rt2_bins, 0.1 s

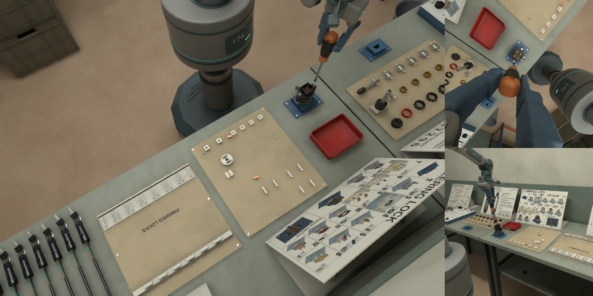R 514 -57 260, -5 -2 -100, -99 -12 5, 31. Camera 792 -682 964, -33 28 -90, 72 69 -5

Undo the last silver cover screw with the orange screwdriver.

0 127 130 128 129 128 87 255
